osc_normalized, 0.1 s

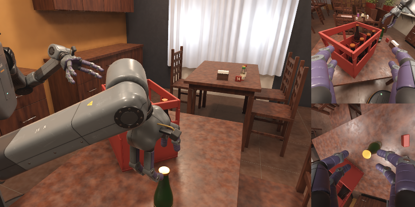R 590 -627 1025, 37 18 -91, -77 -49 -41, 75, tips 22 -48 176, 22 47 176, -22 47 176, -22 -47 176. L 471 53 1102, 50 -78 -37, -82 -57 8, 151, tips 22 88 176, 22 -88 176, -22 -88 176, -22 88 176. Camera 392 -1065 1388, 35 85 -38, 92 -38 0

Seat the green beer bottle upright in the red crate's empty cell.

[0.012, -0.006, -0.009, 0.012, 0.015, -0.015, 0.12, 0.000, 0.021, 0.000, 0.000, -0.011, 0.000, 0.000, -0.011, 0.000, 0.000, 0.011, 0.000, 0.000, 0.000, 0.000, 0.000, 0.000, 0.000, -1.00, 0.000, 0.000, 0.000, 0.000, 0.000, 0.000, 0.000, 0.000, 0.000, 0.000, 0.000, 0.000]
